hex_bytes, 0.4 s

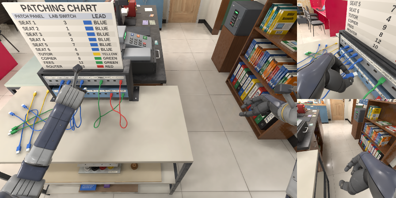R 371 435 346, -45 85 28, 53 0 85, 15, tips 15 25 124, 15 68 125, 6 43 74, -10 40 66, -22 39 59. L -320 479 491, 18 75 64, 96 1 -28, 1, tips 19 -36 124, 16 -59 126, 7 -45 62, -10 -43 56, -22 -42 51. Base. Head 0 47. Camera 1494, 0 73 68, 100 0 0

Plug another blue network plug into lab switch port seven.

800800800800800800D7D80080080080080080080080080080080080080080080077578CA549A07EC5C7FFF800800800800800800800800800800800800800800800800800800800800
